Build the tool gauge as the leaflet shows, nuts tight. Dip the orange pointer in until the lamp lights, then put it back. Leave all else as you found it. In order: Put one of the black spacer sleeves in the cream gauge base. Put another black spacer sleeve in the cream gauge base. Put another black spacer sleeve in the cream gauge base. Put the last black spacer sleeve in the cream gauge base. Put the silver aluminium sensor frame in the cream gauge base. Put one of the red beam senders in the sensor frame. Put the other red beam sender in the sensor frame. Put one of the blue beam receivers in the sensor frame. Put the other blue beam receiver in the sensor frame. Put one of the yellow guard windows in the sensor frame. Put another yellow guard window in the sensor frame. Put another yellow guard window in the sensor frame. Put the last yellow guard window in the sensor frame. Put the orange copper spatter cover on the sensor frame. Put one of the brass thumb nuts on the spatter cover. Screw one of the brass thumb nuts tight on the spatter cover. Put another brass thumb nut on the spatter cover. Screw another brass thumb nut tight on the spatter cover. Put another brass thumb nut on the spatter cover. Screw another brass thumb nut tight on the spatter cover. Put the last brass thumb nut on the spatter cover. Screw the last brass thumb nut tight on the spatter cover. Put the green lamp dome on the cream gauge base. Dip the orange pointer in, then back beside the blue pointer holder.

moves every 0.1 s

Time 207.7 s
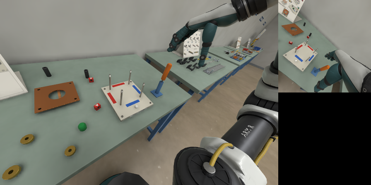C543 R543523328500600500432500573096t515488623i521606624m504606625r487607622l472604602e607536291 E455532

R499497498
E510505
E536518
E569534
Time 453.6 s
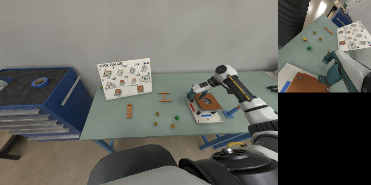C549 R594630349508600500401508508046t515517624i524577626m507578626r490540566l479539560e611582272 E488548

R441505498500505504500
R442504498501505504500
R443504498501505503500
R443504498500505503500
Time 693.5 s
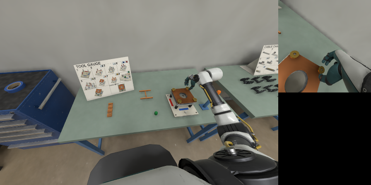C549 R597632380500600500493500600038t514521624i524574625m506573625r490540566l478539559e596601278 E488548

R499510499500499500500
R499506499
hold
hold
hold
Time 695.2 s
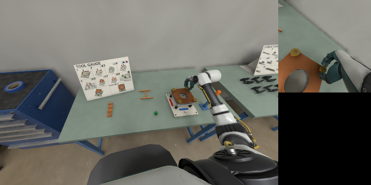C549 R597634380500600499492501600021t515527624i523563624m506564624r490540564l479539558e595603278 E488548

R499498501501502500500m500487494r500500497l501500497
R500498502500503500500m500486494r500500497l500500498
R500498502500503500500t503535485l500500498
R500498502501511499500r500500497l500501498
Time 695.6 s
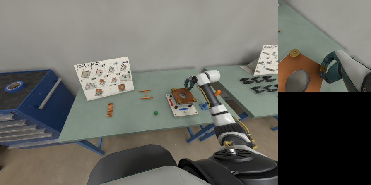C549 R597634380500600499496501600019t516529624i523562624m506564624r490540560l479540555e595603278 E488548

R500498502501525500500l500501498
R500499502501537500500r500501497l500501498
R500499502500541500500
R500498502500533499500t509535485i499488496m499484493l500501498
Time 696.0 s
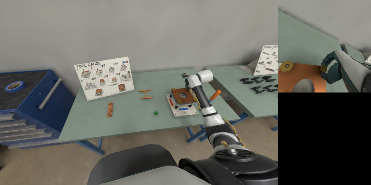C549 R597635381499600500538500593018t509529623i523561624m506564624r490541557l478541552e586610281 E488548

R500498501500518499500t512535485r499501499
hold
Rt516535485i498491497r500502499
hold
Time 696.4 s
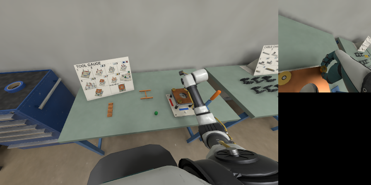C549 R597635381500600500551500586017t507530623i524560624m506564624r490542556l478542551e582612283 E488548

Rt513527491i498493498m499487495
R500497501t504510498i499497499m500496498r500499500
Rt499499500i500501500m500501500
R500496501t499497500i500503500m500503500
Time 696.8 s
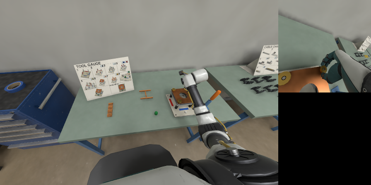C549 R597634381500600500551500586020t506528624i524560624m506565624r490542556l478542551e582611283 E488548

R500494500t500496499i500505500m500505500
R499488499t505493500i500510501m500507501r500499502l500499504
R499481499t508494500i500508501r500499506l500499503
R499476499t507497501l501498506
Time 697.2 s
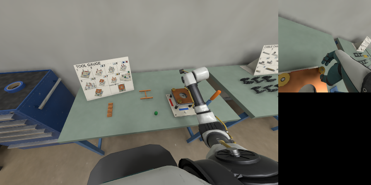C549 R597632381500600500552500586033t509522623i524568625m506571625r490541557l478541553e582610284 E488548

R499476499t504501501i500502501l500500503
R499482499r500500502l500500503
R499489498r500500502l500500502
R499493499i499500500
